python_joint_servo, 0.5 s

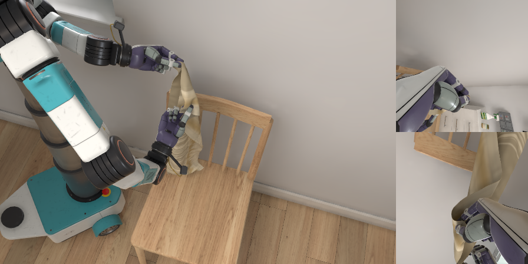R joints 15 54 -83 71 -127 -82 22, 376 -306 1051, 60 13 79, 48 73 -49, 0, tips 19 47 121, 23 60 122, 6 48 123, -8 29 64, -17 31 56. L joints 10 -1 -69 109 138 58 -10, 374 -241 1190, 52 -85 8, -73 -39 56, 0, tips 17 -40 123, 23 -52 120, 8 -49 124, -8 -28 64, -17 -31 56. Torso joints 665. Camera 41 -901 2142, 26 41 -88, 88 -48 3
right.servo_j([0.266, 0.943, -1.442, 1.231, -2.208, -1.437, 0.392])
right.gripper.move(0.000)
right.move_thumb(0.019, 0.047, 0.121)
right.move_index(0.023, 0.060, 0.122)
right.move_middle(0.006, 0.048, 0.123)
right.move_ring(-0.008, 0.029, 0.064)
right.move_little(-0.017, 0.031, 0.056)
left.servo_j([0.180, -0.009, -1.196, 1.898, 2.401, 1.016, -0.170])
left.gripper.move(0.000)
left.move_thumb(0.017, -0.040, 0.123)
left.move_index(0.023, -0.052, 0.120)
left.move_middle(0.008, -0.049, 0.124)
left.move_ring(-0.008, -0.028, 0.064)
left.move_little(-0.017, -0.031, 0.056)
torso.move(0.665)

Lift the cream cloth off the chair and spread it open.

right.servo_j([0.287, 1.195, -1.472, 1.421, -2.265, -1.298, 0.373])
right.move_thumb(0.018, 0.062, 0.113)
right.move_index(0.022, 0.054, 0.120)
right.move_middle(0.005, 0.038, 0.117)
right.move_ring(-0.008, 0.029, 0.063)
right.move_little(-0.017, 0.031, 0.057)
left.move_thumb(0.018, -0.062, 0.113)
left.move_index(0.021, -0.044, 0.117)
left.move_middle(0.004, -0.038, 0.118)
left.move_little(-0.017, -0.031, 0.057)
